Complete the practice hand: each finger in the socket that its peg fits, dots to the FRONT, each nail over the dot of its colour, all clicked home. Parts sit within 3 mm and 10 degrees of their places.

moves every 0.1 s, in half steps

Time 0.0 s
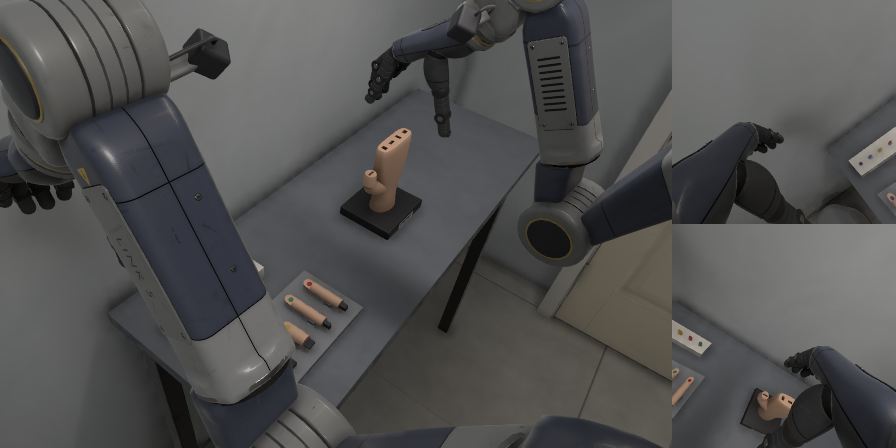C544 R535591397500600500424500565096t515488623i521606624m504606625r487607622l472604602e586607364 L453587332500600500576500435096t515512623i521394624m504394625r487393622l472396602e502599283

R501498498 L501498498
R501508491 L505504496500504500500
R501522481 L508512491501510503500
R499538466 L512520482499518504500
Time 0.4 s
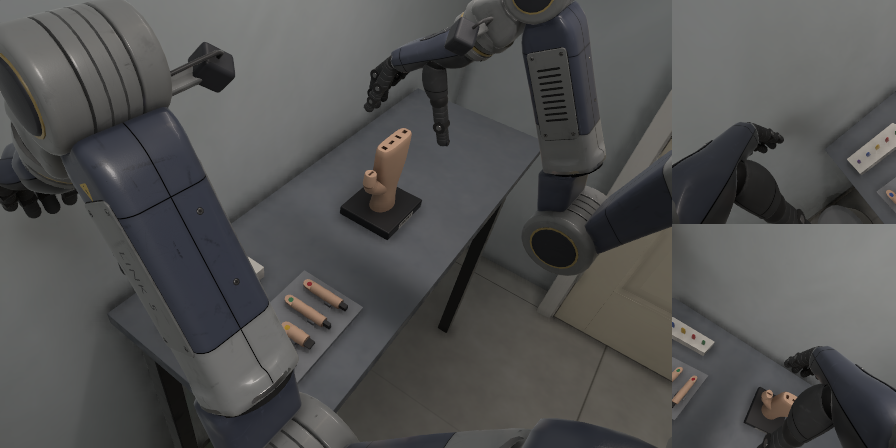C544 R535594395500600500424500565096t515488623i521606624m504606625r487607622l472604602e587608362 L454589331499600500572501431096t515512623i521394624m504394625r487393622l472396602e503600282

R496554452 L517528475499524504500
R494566443 L519536472501530506500
R494572441 L522540471501534506500
R493576438 L522542471498534506500
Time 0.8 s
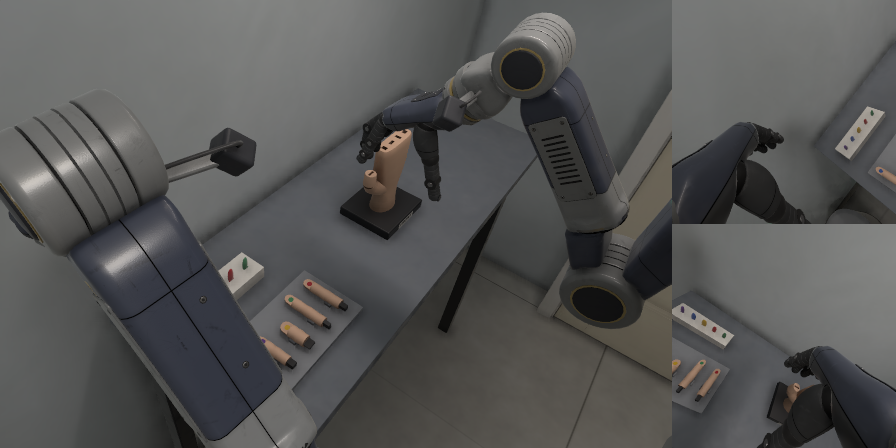C544 R533609383500600500424500565096t515488623i521606624m504606625r487607622l472604602e597616348 L458597325495600501554503416096t515512623i521394624m504394625r487393622l472396602e508607275

R494576436 L522542471498534506500
R497570440 L520542470500534507500
R498564446 L519542467500534507500
R497550457 L521542468499536504500
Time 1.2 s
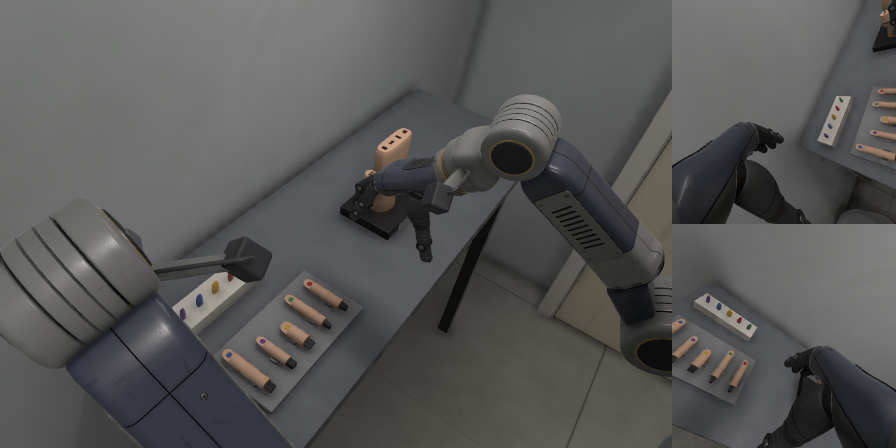C544 R532624370500600500424500565096t515488623i521606624m504606625r487607622l472604602e611618334 L462607318489599502529505405096t515512623i521394624m504394625r487393622l472396602e516612266

R498536470 L523540469499536504500
R499520483 L520542470500534507500
L522542471500534507500
R501500498 L522542471498534506500
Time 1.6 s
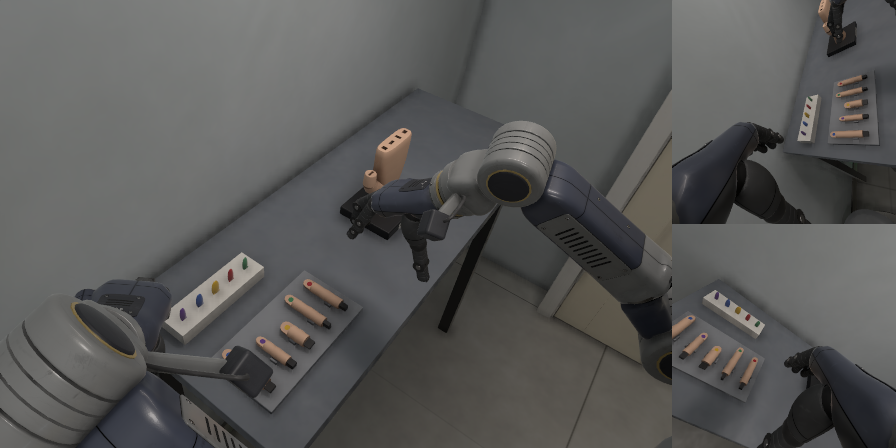C544 R532628367500600500424500565096t515488623i521606624m504606625r487607622l472604602e615618330 L466616312485599505503506400096t515512623i521394624m504394625r487393622l472396602e523616260

L521544468498534506500
L519544467498536506500
L517542468498536506500
L518542469498534506500
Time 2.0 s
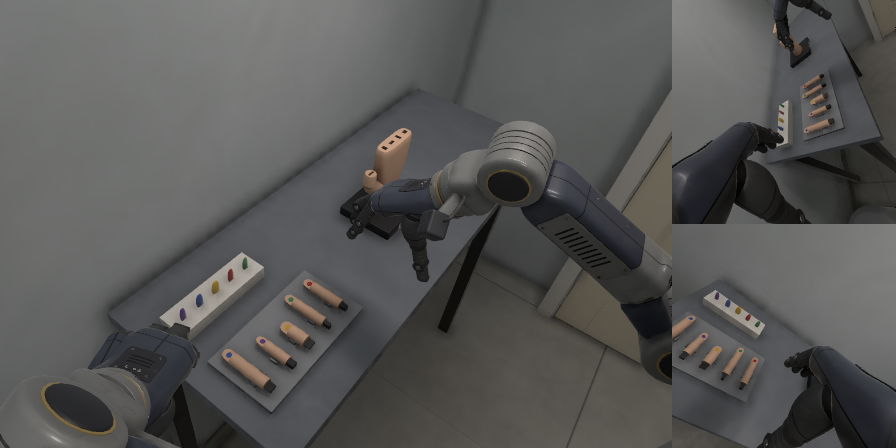C544 R532628367500600500424500565096t515488623i521606624m504606625r487607622l472604602e615618330 L470626305482598509475504403096t515512623i521394624m504394625r487393622l472396602e528617257

L523542469500534507500
L525542469500536507500
L522542467498534506500
L520540470499532504500
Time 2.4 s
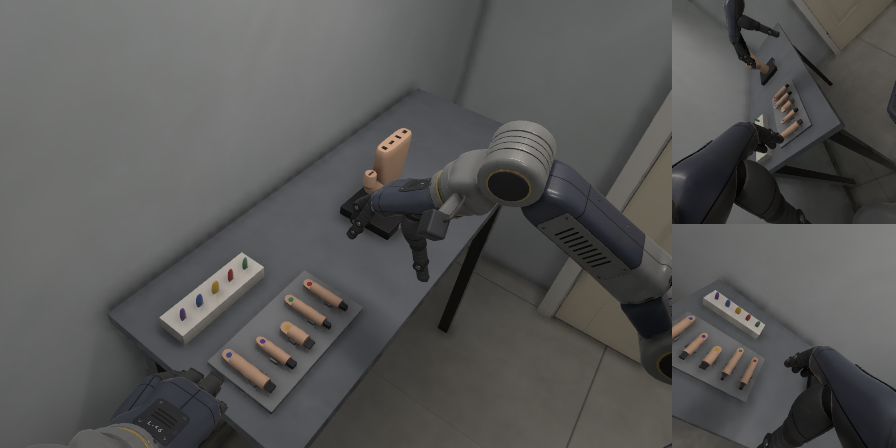C544 R532628367500600500424500565096t515488623i521606624m504606625r487607622l472604602e615618330 L475635299481597513451502413096t515512623i521394624m504394625r487393622l472396602e534618254

L518538473499530504500
L513530477499524504500
L511520483498518503500
L507510490499510502500
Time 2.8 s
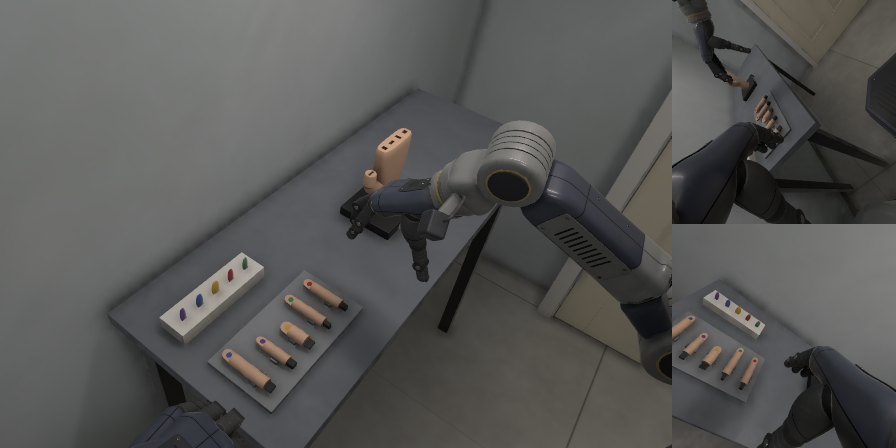C544 R532628367500600500424500565096t515488623i521606624m504606625r487607622l472604602e615618330 L477641294480597516437500423096t515512623i521394624m504394625r487393622l472396602e536618254

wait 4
L503498499
R503498499
L503498499
hold
hold
R503498499
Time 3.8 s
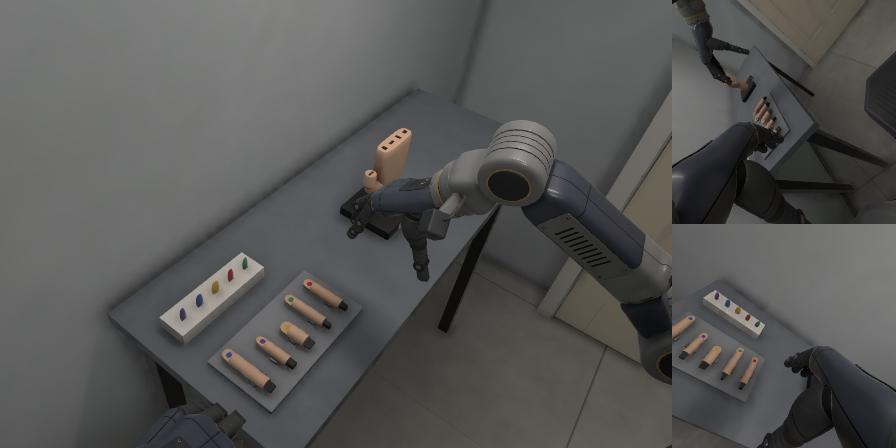C544 R532628367500600500424500565096t515488623i521606624m504606625r487607622l472604602e615618330 L477641294480597517437500423096t515512623i521394624m504394625r487393622l472396602e536618253

R503490499e500490500 L501490498e500490500
R503476499e500476500 L501474498e500476500
R501460498e499464502 L503460499e497464501
R501450498e494460506 L503450499e496460502
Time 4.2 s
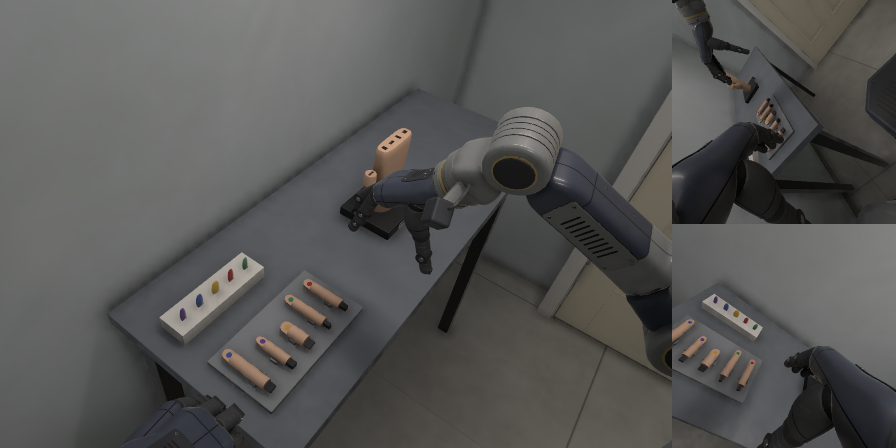C544 R532623367500600500424500565096t515488623i521606624m504606625r487607622l472604602e614614331 L477636294480597517437500423096t515512623i521394624m504394625r487393622l472396602e536614253

R503452499e495460504 L503450499e494458501
R503456499e498460503 L503456499e497460501
R501460498e499460502 L501460498e500460500
R502460501e500460500 L501460498e500460500
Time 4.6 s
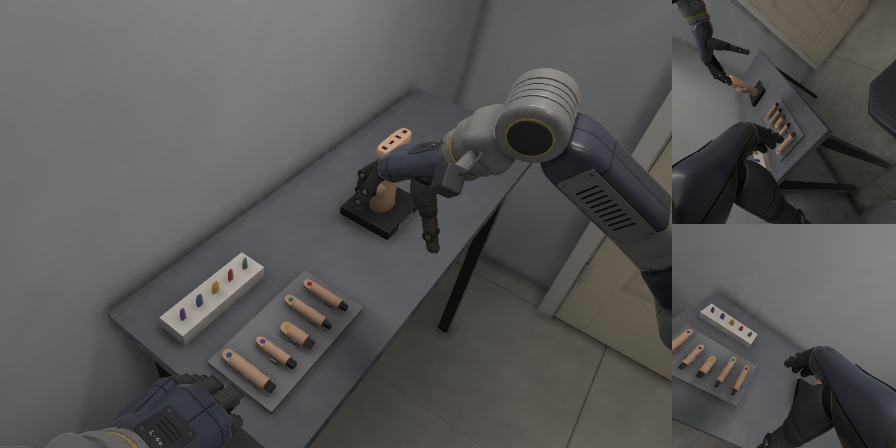C544 R532613367500600500424500565096t515488623i521606624m504606625r487607622l472604602e614605331 L477626294480597517437500423096t515512623i521394624m504394625r487393622l472396602e535605254

R501458498e500460500 L503460499e498460499
R501458498e500460500 L503460499e500460500
R503464499e502460497 L503464499e500460500
R503476499e507462493 L503474499e503462499
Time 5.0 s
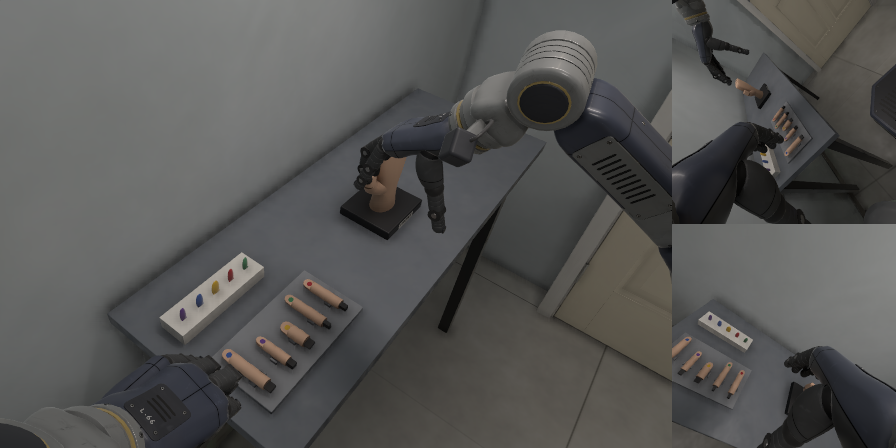C544 R532604367500600500424500565096t515488623i521606624m504606625r487607622l472604602e614596331 L477617294480597517437500423096t515512623i521394624m504394625r487393622l472396602e535596254

hold
R503498499
hold
hold
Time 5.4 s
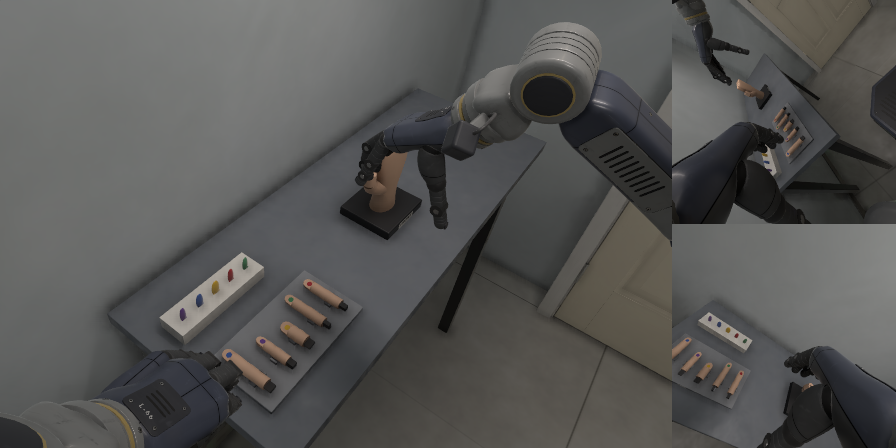C544 R532603367500600500424500565096t515488623i521606624m504606625r487607622l472604602e615593330 L478616294480597517437500423096t515512623i521394624m504394625r487393622l472396602e536593253

hold
B500499500
B502493501
B505482503
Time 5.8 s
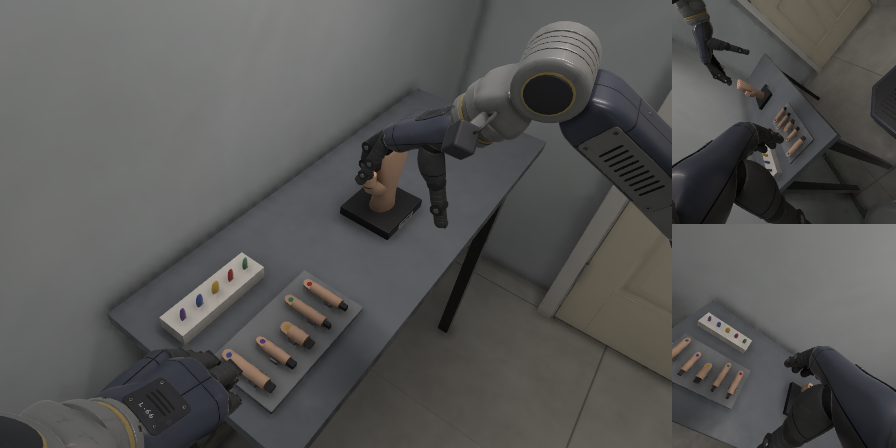C544 R532603367500600500424500565096t515488623i521606624m504606625r487607622l472604602e615593331 L478616295481597517437501423096t515512623i521394624m504394625r487393622l472396602e537593254

B508470505
B511460506
B514451507
B516445508
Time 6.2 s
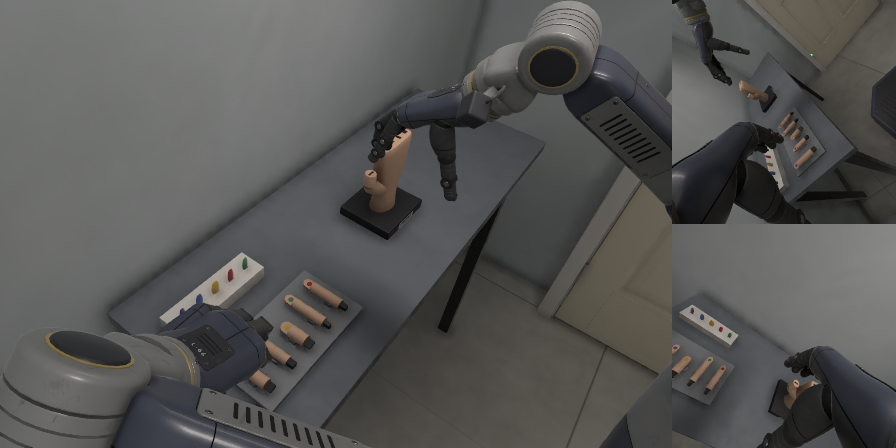C544 R537603380500600500423500564096t515488623i521606624m504606625r487607622l472604602e622593347 L484616306480597516438501422096t515512623i521394624m504394625r487393622l472396602e544593269

B517441509
B517440509
B516441509
B515444508
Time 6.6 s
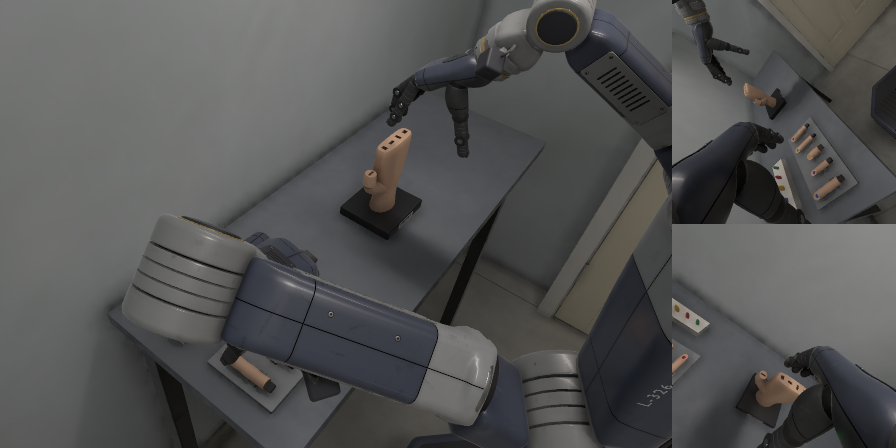C544 R546603406500600500421500561096t515488623i521606624m504606625r487607622l472604602e631593373 L496616331480597516440500420096t515512623i521394624m504394625r487393622l472396602e556593293

B514450507
B512458506
B509467505
L498500493500500500500 B506478504
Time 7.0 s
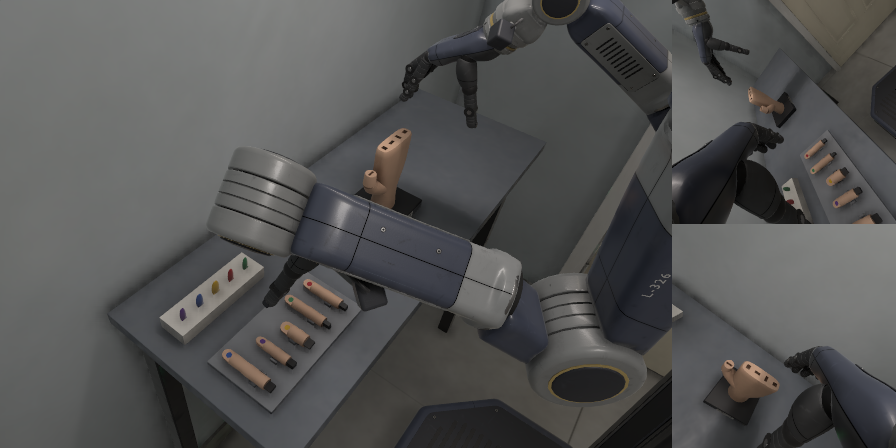C544 R552603423500600500420500560096t515488623i521606624m504606625r487607622l472604602e638593392 L503616347479597515442500419096t515512623i521394624m504394625r487393622l472396602e564593311

B502490502
hold
L499500492
hold
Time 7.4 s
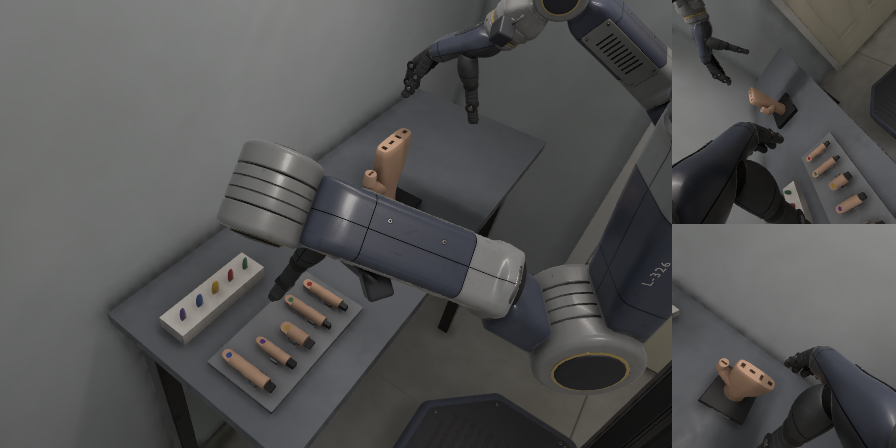C544 R553603425500600500420500559096t515488623i521606624m504606625r487607622l472604602e638593395 L504616349479597515442500418096t515512623i521394624m504394625r487393622l472396602e565593313

hold
hold
hold
hold
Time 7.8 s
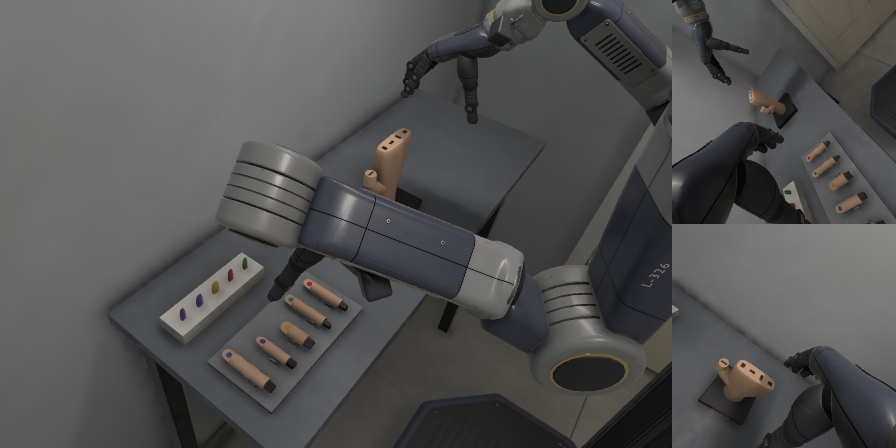C544 R553603426500600500420500560096t515488623i521606624m504606625r487607622l472604602e638593395 L504616349479597515442500418096t515512623i521394624m504394625r487393622l472396602e565593313

hold
hold
Li499500500m500504500
Li498500500m500524497r500516501l500505502
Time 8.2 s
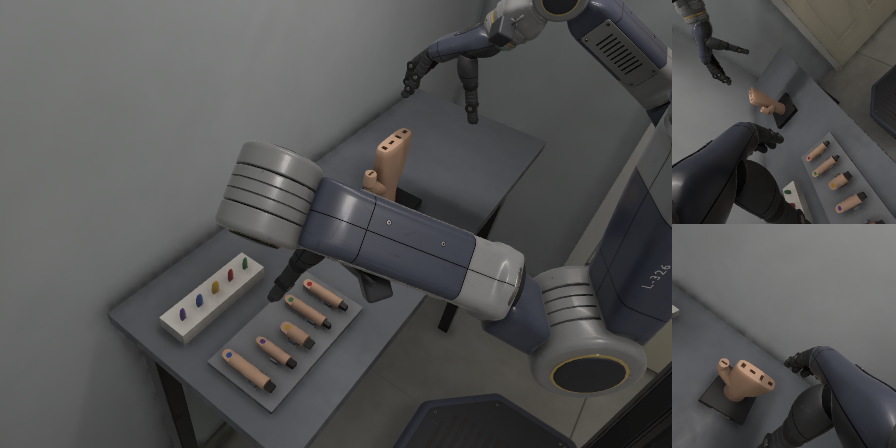C544 R553603425500600500420500560096t515488623i521606624m504606625r487607622l472604602e638593395 L504616349479597515442500418096t515512623i521394624m504394625r487393622l472396602e565593313

Li496500500m501550480r500543492l502529507
Li495500500m502554456r502562465l506558491
Lm502533457r503547448l507558463
Lm501512474l505532455
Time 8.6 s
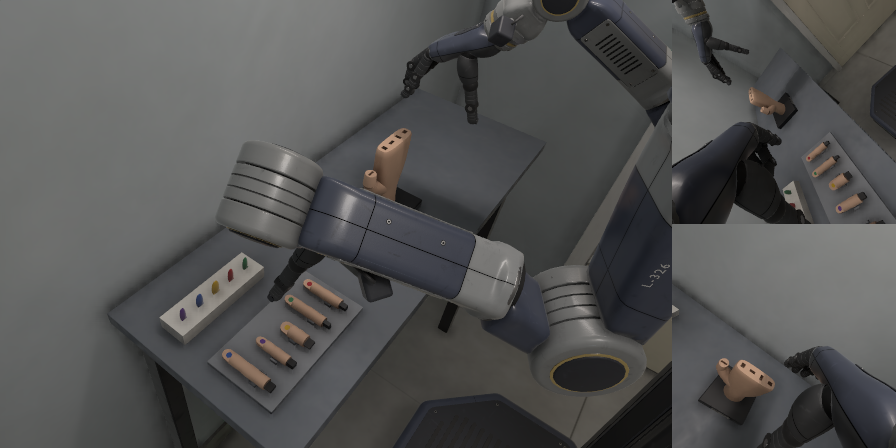C544 R553603426500600500420500560096t515488623i521606624m504606625r487607622l472604602e638593395 L504616349479597515442500418072t515512623i516395624m506454585r489457589l478455593e565593313

Ll501507468
Lm500501495l500500490
Lt500498501i500502501r500499496l500499495
L502512501t500490501i500511501r500499496
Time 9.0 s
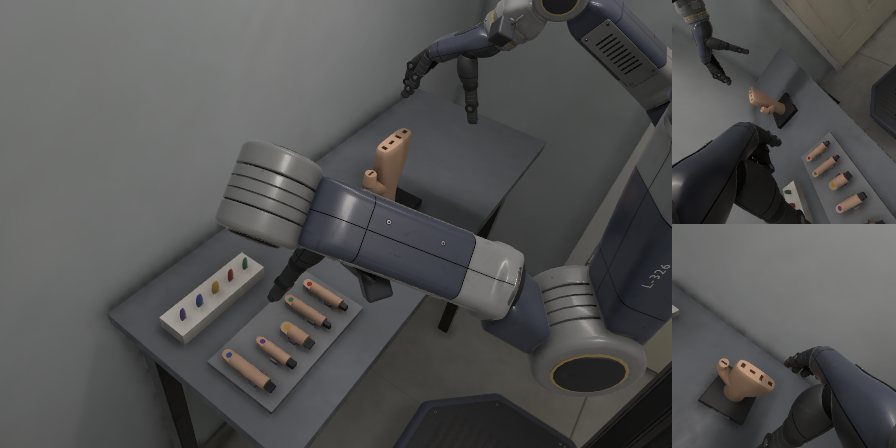C544 R553603426500600500420500560096t515488623i521606624m504606625r487607622l472604602e638593395 L504616349479597515442500418070t515512623i515397625m506456575r490460569l479462562e565593313

L502528501t500488501i500512501
L500546503t500487501i500512500
L500562503500502500500i500510500
L502574501i500511500
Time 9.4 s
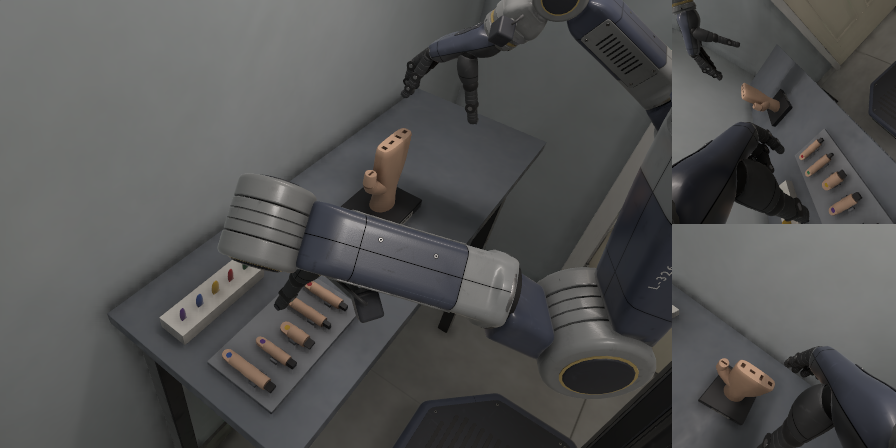C544 R553603426500600500420500560096t515488623i521606624m504606625r487607622l472604602e638593395 L504626350480597515442500419047t515497626i515413626m506456574r490460566l478461560e568593312

L502578501502502501500t500497498i500511500
L503570502t500492499i500511499
L504560501t500490500i500511500
L504548501499500502500t500489500i500505500
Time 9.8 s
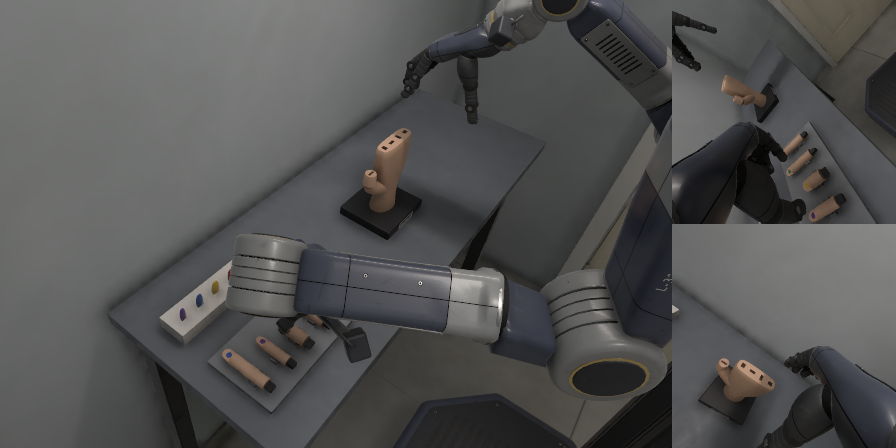C544 R553603426500600500420500560096t515488623i521606624m504606625r487607622l472604602e638593395 L504642350480597516441501419033t515490624i515427625m506456574r490460566l478461560e570593312

L504536498t500489500i500504500
L504520498t500490500
Lt500499499i500505499
Lt501489497i502516496m500500498r500500498l501500498
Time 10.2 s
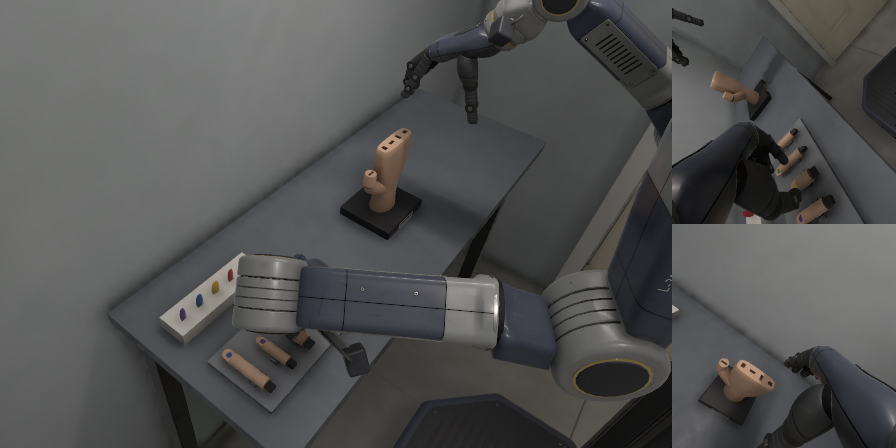C544 R553603426500600500420500560096t515488623i521606624m504606625r487607622l472604602e638593395 L504647350479597515441500419020t515479624i516431625m506456574r490460566l478461560e570593312

Lt500497500i499500500m500501500r499500500l501500500
L500500500t501488498i501508498m500500499r500500499l500500499
L502512501t499504501i498493502m500500501r500500501l500500501
L502528501t499503501i499494501
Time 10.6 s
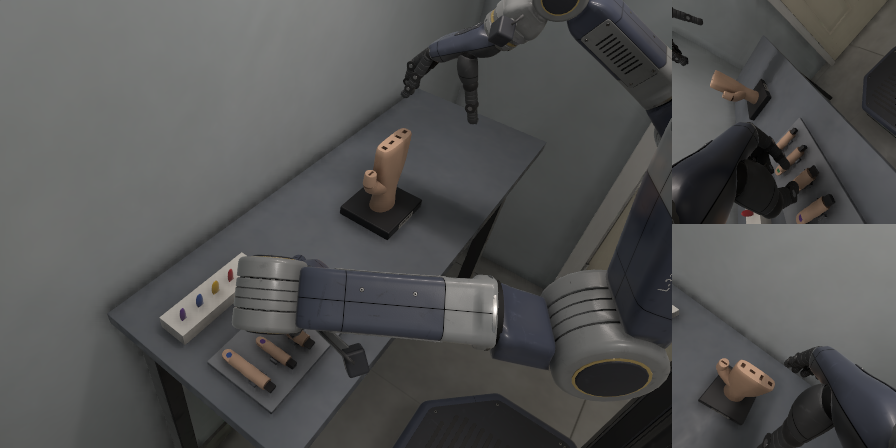C544 R553603426500600500420500560096t515488623i521606624m504606625r487607622l472604602e638593395 L504649350479597515441500419008t516471623i516439624m506456573r490460565l479461559e570593312

L502536501
L499536502
L502532501
L503526500
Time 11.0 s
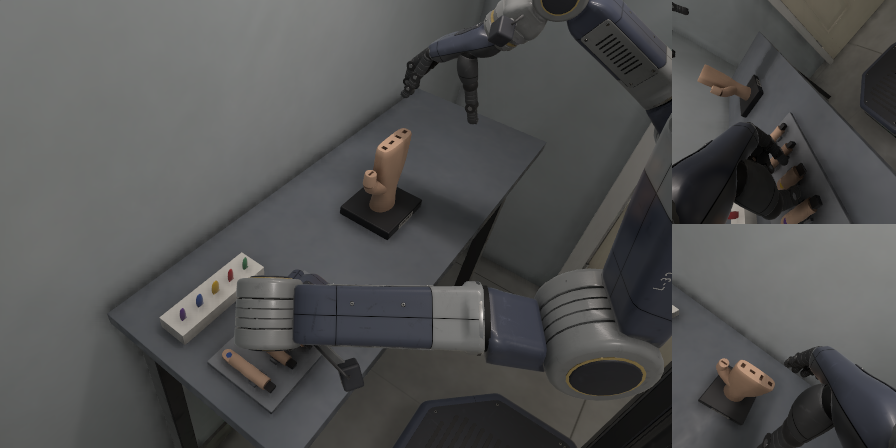C544 R553603426500600500420500560096t515488623i521606624m504606625r487607622l472604602e638593395 L504657351479597515441500419017t515476624i515431625m506456574r490460566l479461559e569593312

L503516500
hold
hold
hold
Lt500494500i500506500
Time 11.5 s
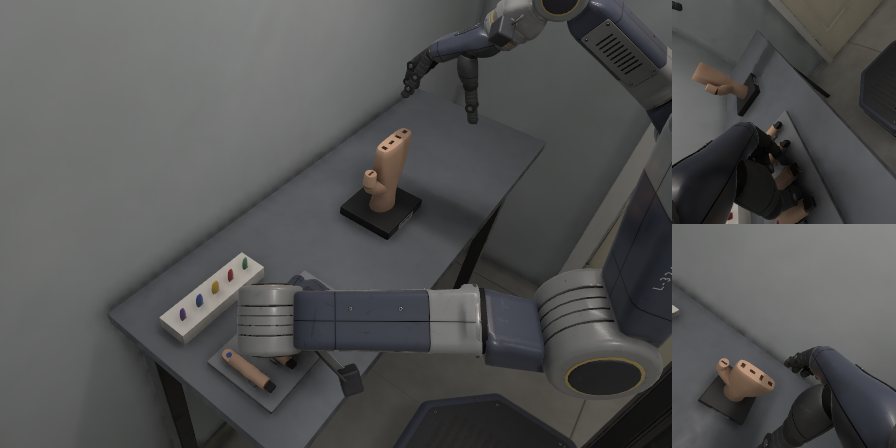C544 R553603426500600500420500560096t515488623i521606624m504606625r487607622l472604602e638593395 L504659351479597515441500419017t515476624i515431625m506456574r490460566l479461559e569593312

Li500510500
Li500504500
Lt500495500i500499500
L501496498t500496500
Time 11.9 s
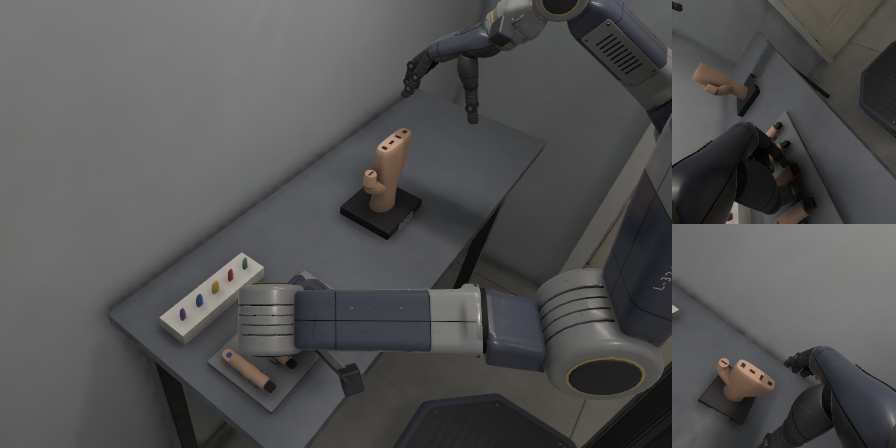C544 R553603426500600500420500560096t515488623i521606624m504606625r487607622l472604602e638593395 L504659351479597515441500419009t515470625i515435626m506456574r490460566l479461559e569593312

L501488498t500499499i500504499
L501480498t500497499i501507499m500500498r500500498l500500499
L501476498t500497499i501508499m500500497r500500497l500500497
L501474498t500501501i500500501m500500501r500500501l500500501
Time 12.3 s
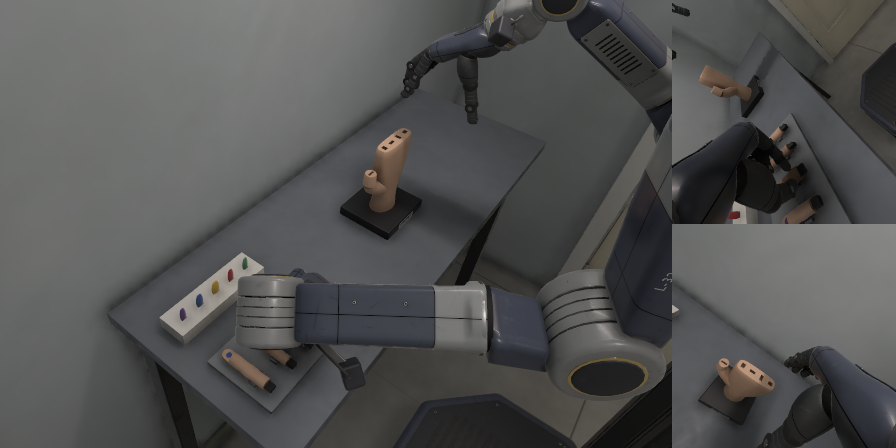C544 R553603426500600500420500560096t515488623i521606624m504606625r487607622l472604602e638593395 L504654351479597515441500419002t515466624i516441625m506456572r490460564l478461558e569593312

L500476500t500501500i500499500m500500502r500500502l500500501
L502482501t500495499i500504499m500500501r500499500l501500500
L502490501t500499500i500501500m500500501r500500501l501500500
Lt500497499i500504499m500500499r500500499
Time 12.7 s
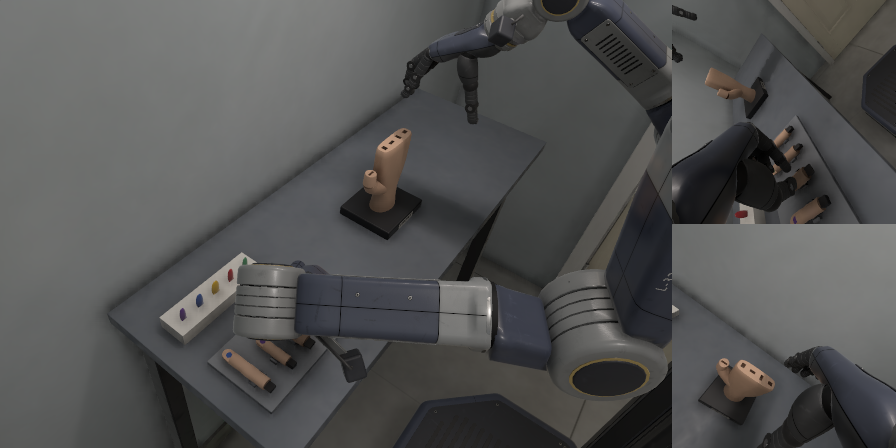C544 R553603426500600500420500560096t515488623i521606624m504606625r487607622l472604602e638593395 L504651351479597515441500419001t515465624i516442625m506456574r490460566l479461559e570593312

Lt501494498i501506498m500500497r500500497l500500498
Lt500501500i500499500m500500501r499500500l500500501
L501496498t500502501m500500501r500500501l500500501
L503488500500498500500t499507502i499492502m500500502
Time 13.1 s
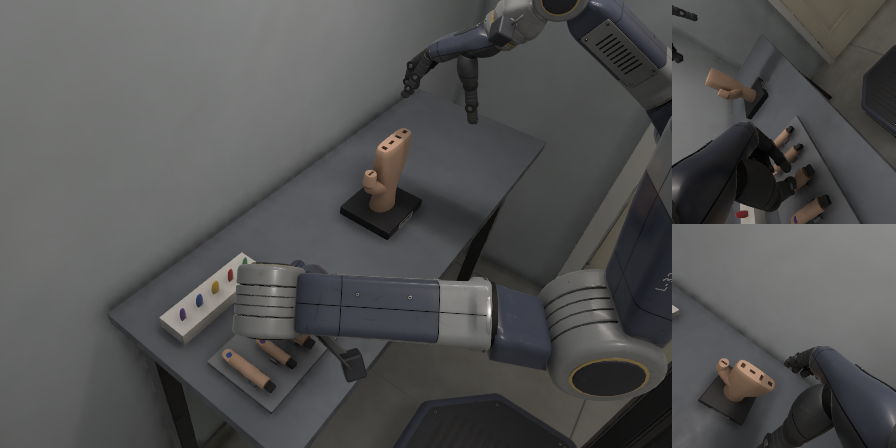C544 R553603426500600500420500560096t515488623i521606624m504606625r487607622l472604602e638593395 L504651351479597515441500419000t515465624i516442625m506456574r490460565l479461559e570593312

L503482500500494500500t500509501i499490501r500500501
L504484501500494500500t500510501i499490501
L503488500500496500500t500507500
L503492500
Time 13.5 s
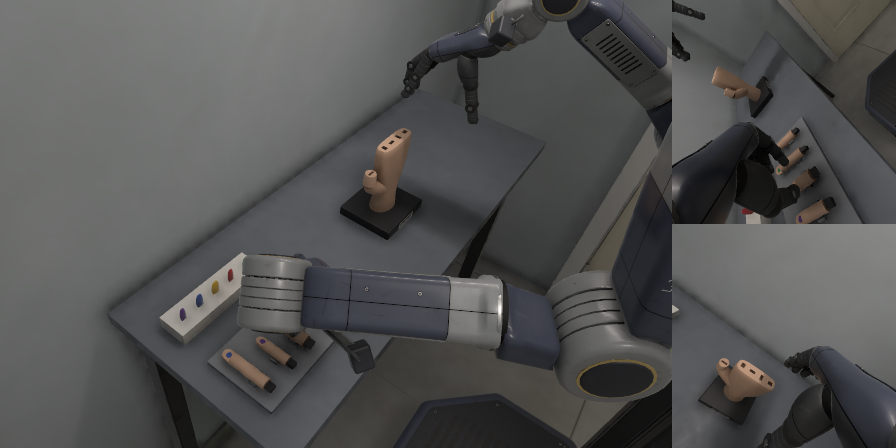C544 R553603426500600500420500560096t515488623i521606624m504606625r487607622l472604602e638593395 L504648351479597514444500417015t515475624i515432626m506456574r490460566l479461559e571593312

hold
hold
hold
L501516498
L501532498
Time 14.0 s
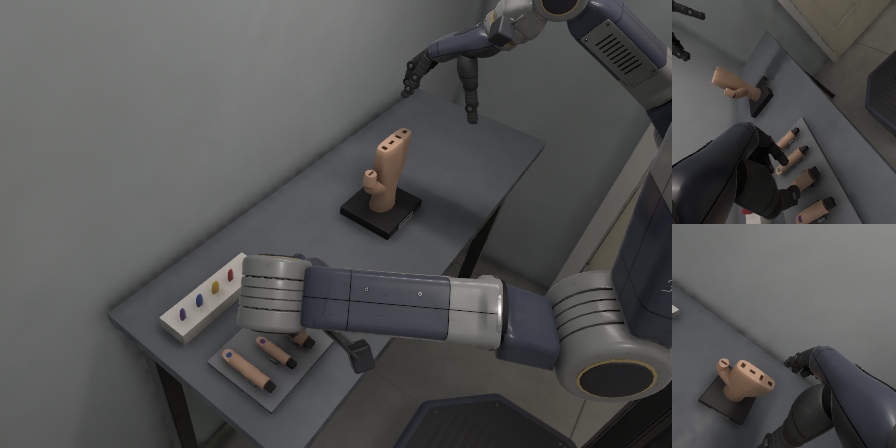C544 R553603426500600500420500560096t515488623i521606624m504606625r487607622l472604602e638593395 L504649351479597514444500417016t515475624i515432626m506456574r490460566l479461559e571593312

L502536497
L502536497502500501500
L501532498
L501524498
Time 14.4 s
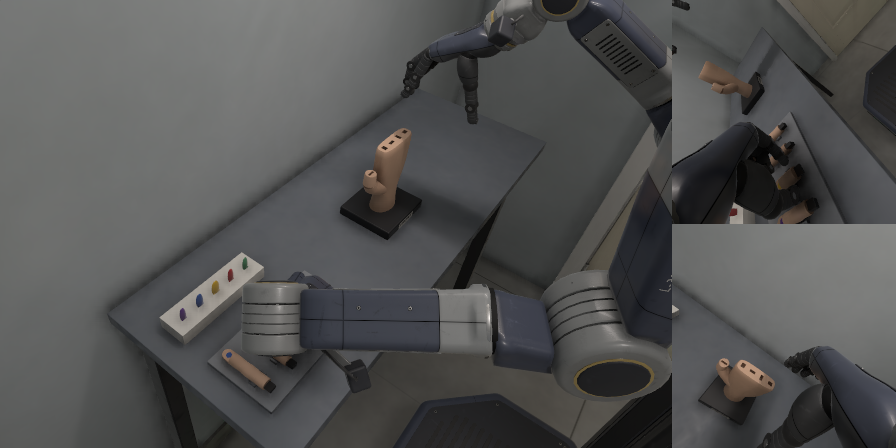C544 R553603426500600500420500560096t515488623i521606624m504606625r487607622l472604602e638593395 L504657351479597515444500417016t515475624i515432626m506456574r490460566l479461559e570593312

L501512498
hold
hold
Lt500495500i500506500
hold
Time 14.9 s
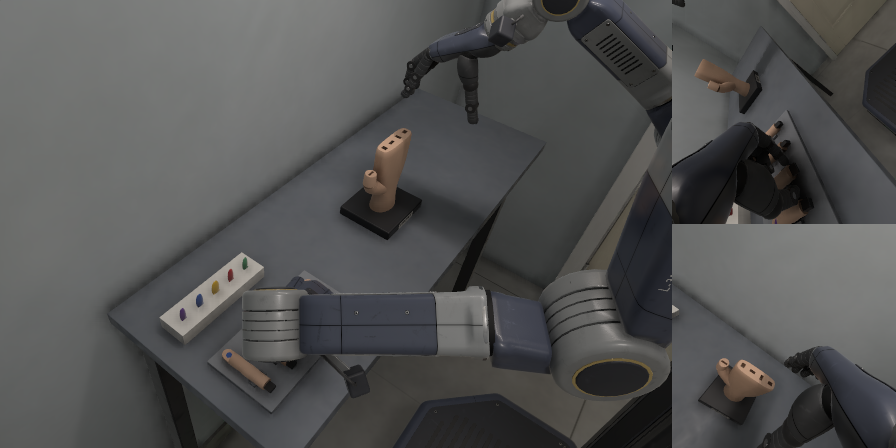C544 R553603426500600500420500560096t515488623i521606624m504606625r487607622l472604602e638593395 L504659351479597515444500417015t515474624i515432626m506456574r490460566l479461559e570593312

Lt500495500i501507499
Lt500496500i501505499
Lt500496500i500503499
Li500501500
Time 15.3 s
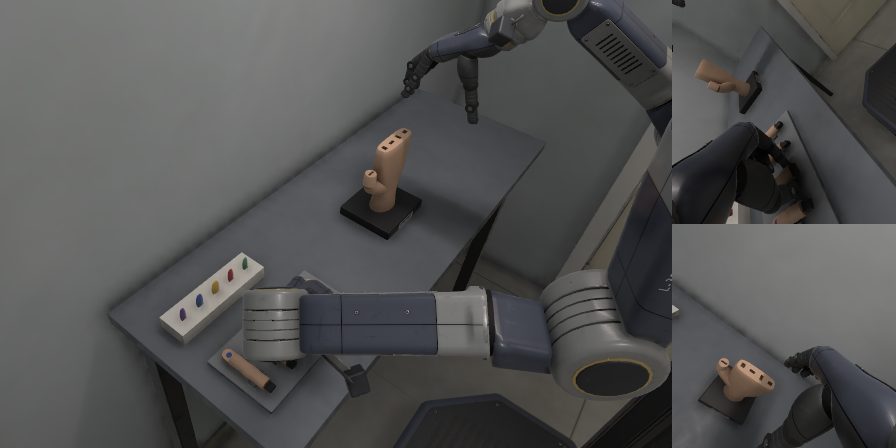C544 R553603426500600500420500560096t515488623i521606624m504606625r487607622l472604602e638593395 L504659351479597515444500417008t515469624i516436626m506456574r490460566l479461559e570593312

L501494498t500498499i500504499
L501484498t500494498i501509498m500500497r500500497l500500498
L501478498t500494498i501510497
L501476498t500492498m500500497r500500497l501500497
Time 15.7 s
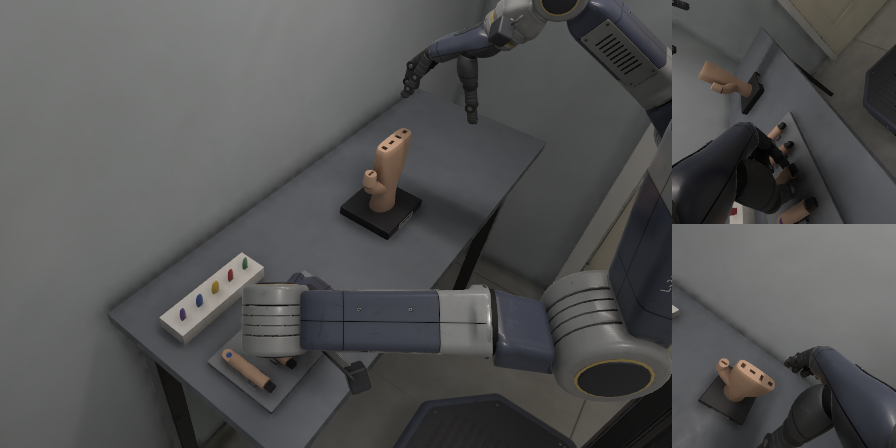C544 R553603426500600500420500560096t515488623i521606624m504606625r487607622l472604602e638593395 L504656350478597515444500417006t515468624i515438625m506456572r490460564l479461558e571593312

L503476500t501495499i501505499m500500497r500500497
L503478500t501496499i501503499m500500497l501499498
L503484500m500500497r500499498l500499498
hold
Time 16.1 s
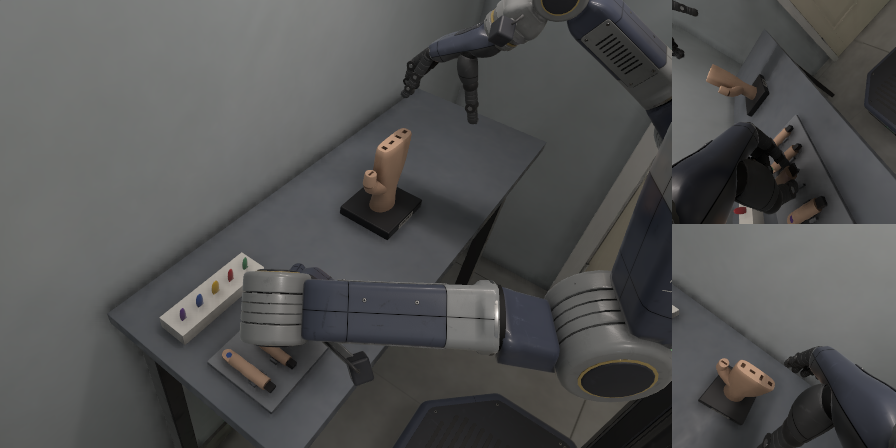C544 R553603426500600500420500560096t515488623i521606624m504606625r487607622l472604602e638593395 L504652350478596515444500417006t515469624i516438625m507456569r490460561l479460556e571593312

Lt500496499i500504499r500499499
hold
hold
hold
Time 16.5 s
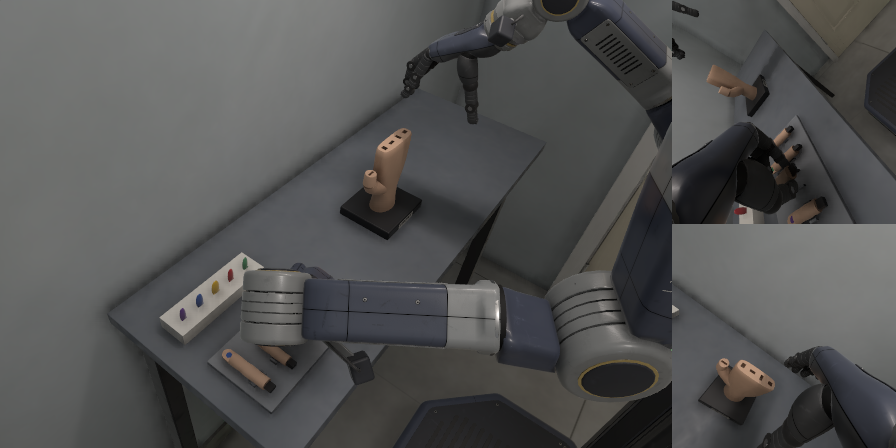C544 R553603426500600500420500560096t515488623i521606624m504606625r487607622l472604602e638593395 L504651350479597515444500417006t515468624i515438625m507456568r490459560l479460555e571593312

Ri501500500r500492501l500499501
Ri502500500m501500500r500462496l502480507
Ri502500500m502500500r502437471l505448498
Rr502447450l507438471
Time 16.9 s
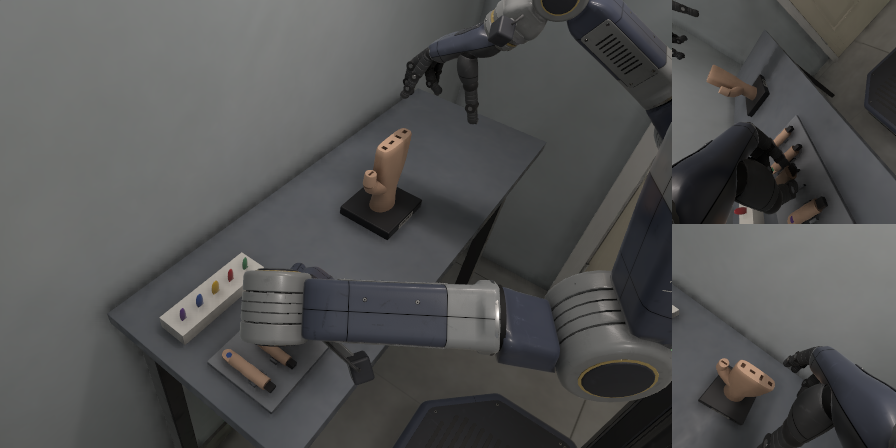C544 R553603426500600500420500560096t515488623i523605624m505606625r488552605l475564607e638593395 L504651350479597515444500417006t515468624i515438625m507456568r490459560l479460555e571593312

Rr502475452l505460452
Rr501496474l502487464
Rl500500483
Rr500500498
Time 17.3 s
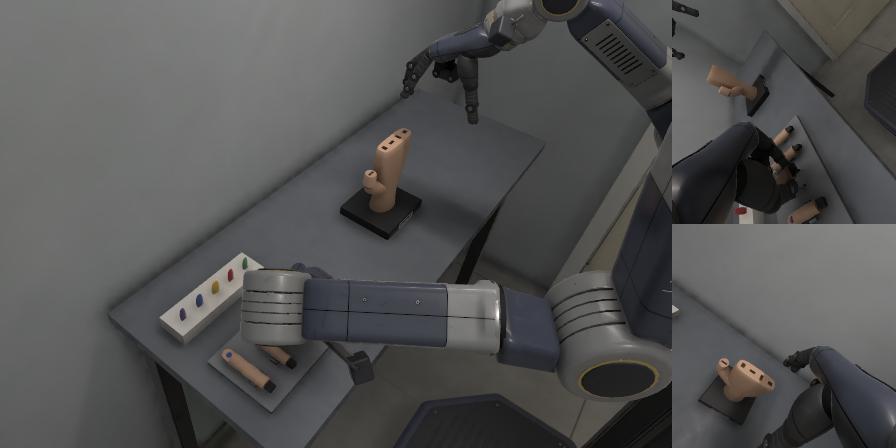C544 R553603426500600500420500560096t515488623i523606624m506606625r490540568l478538562e638593395 L504651350479597515444500417006t515468624i515438625m507456568r490459560l479460555e571593312

R496498499497500500500t500508501i500489501m500492500r500500498l500501497 L500492500500502503500
R486496495491498498500t500512501i500485501m500488500 L502482501501502508500
R473494492484496495500t500512501i501487500m500488500 L506470505502502517500
R459490491476494495500t500512500i501489500m500488500 L510462510503502525500
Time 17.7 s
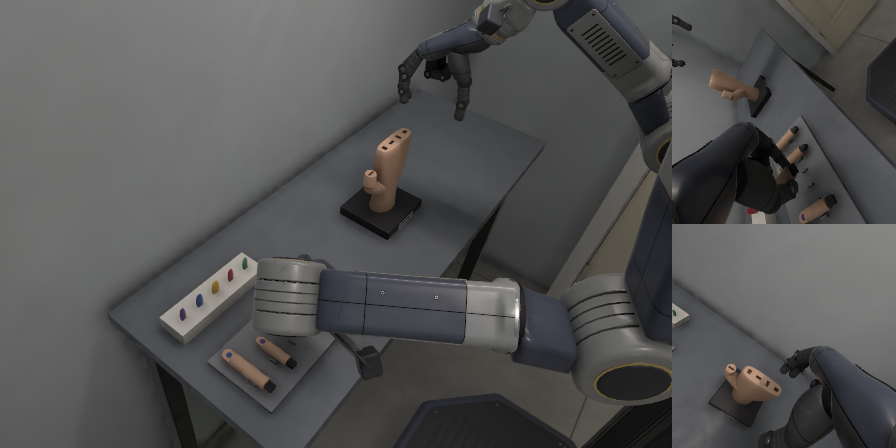C544 R548602424503600491418507557077t515500624i524590625m506594625r490540566l478539560e633593398 L505647351470594516443496418006t515468624i515438625m507456568r490459560l479460555e575593311

R448488493472492494500t500513500i500488500m500488500l501500500 L516458522504504531500
R440488492468492493500t500513500i500488500m500488500 L523458535504504534500
R437488490466492492500t500512500i500488500m500488500 L529462545504504534500
R439486488466492492500t500511500i500489500m500488500 L531466549506504535500
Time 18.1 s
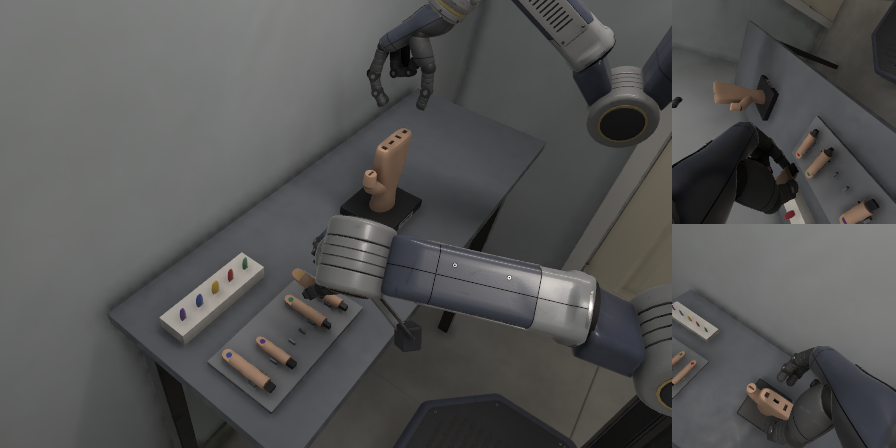C544 R537600422509595470416524550049t515514624i524577625m506580625r490540566l479539560e616590409 L508639358451585519443485419006t515468624i515438625m507456568r490459560l479460555e588591307

R440486486466492494500t500509500i500495500m500489500 L531468549506506535500
R441484485466492494500t500502500i500496500m501495500 L531468549506506535500
R445486486469492494500t500503500m501497500 L531466552506504535500t501494499i501506499r500500499
R453492486472494494500 L531466552506504535500t501495499i501505499m500500499l500500499
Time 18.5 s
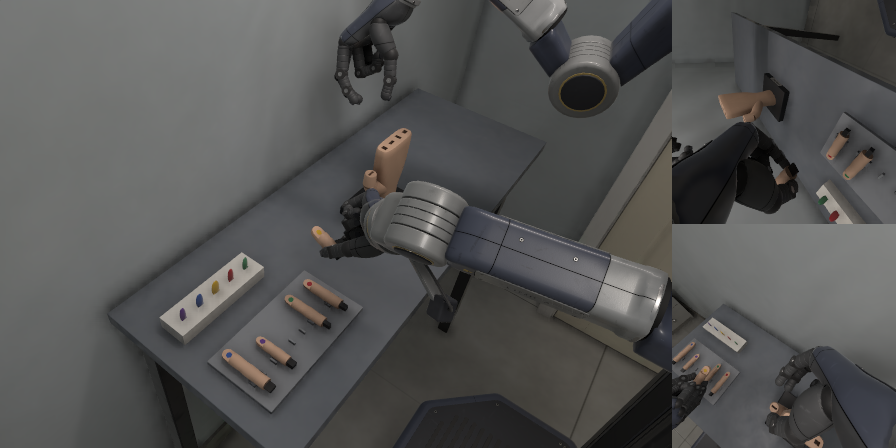C544 R522596417519582446416541534033t515522624i524569625m507570625r490540566l479539560e601583416 L514630372429566525446472421006t515468624i516438625m507456568r490459560l479460554e599587301

R467500484478496496500t501513498i499494499m499493498r500500498l500500498 L529466550506504535500i501506499e533482480
R485510481488498499500t500503500i500499500m500498500r500501500l500500499 L527468551506504535500t500494498m500500498r500499499e528484486
R496512482t500499500i500501500m500501500r500500501l500500501 L527468551505504536500t500493498i500507498m500499498r500499498l500499499
R502506491499500502500r500500501l500500501 L529468550505504536500t501492498i501508498m500499498l500499498
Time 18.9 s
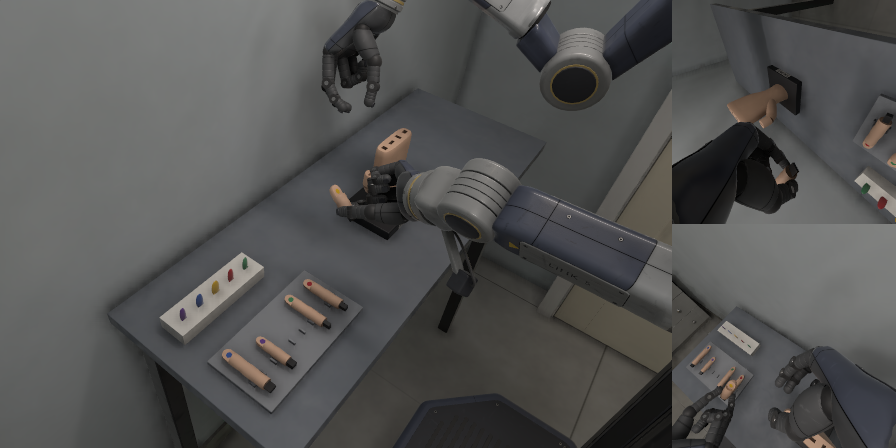C544 R519598414521577440416546529026t515527624i524567625m506567625r490540566l479539559e597580417 L518623382416546529452462421006t515468624i516438626m507456566r490458559l478459553e605584298

Ri500502500 L529468550506506535500t501492498i501508497m500499498r499499498
R502500501 L525472552506506535500m500500498
L521476551506504532500r500499498
L515476547505504529500
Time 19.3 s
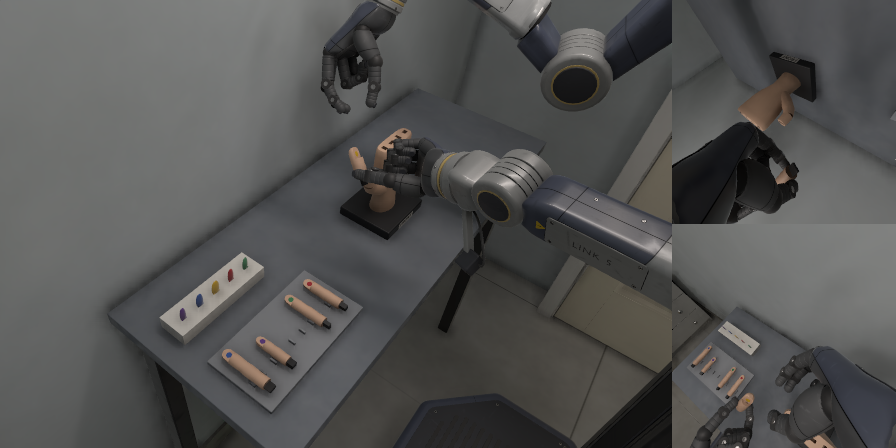C544 R519598414521577440416545529030t515524624i524569625m506569625r490540566l478539560e597581417 L524615395408519534461453421006t516468624i515439625m507455563r490457556l478459552e609582299

L508480539503504525500
L505488529504504518500
L502492517501502511500t500494498i501506498l500500499
L501496506t500496499i501504499m500500501r500500501l501500500
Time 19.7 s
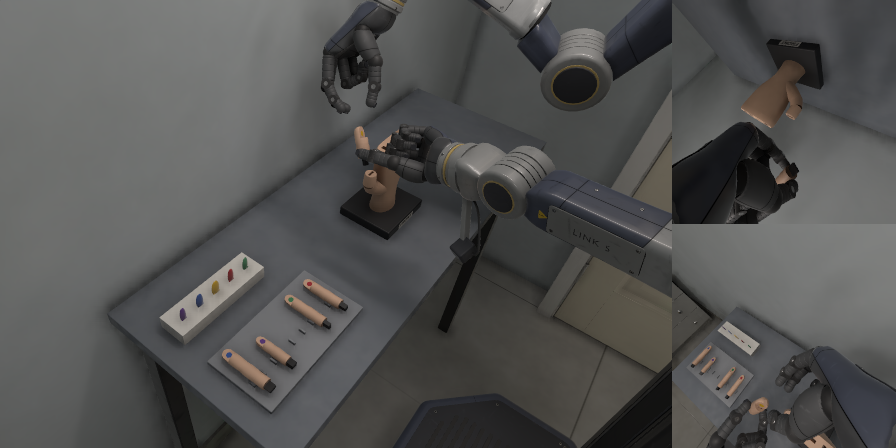C544 R519598414521577440416545529030t515524624i524569625m506569625r490540566l478539560e597581417 L524612401407507535466450421006t515468624i515438625m507455563r490457556l478459551e611582304

Lt500497499i500503499m500500502r500501502l501500502
Lm500501503r500501503l501501503
Lm500501503r500501503
R503504492501500498500
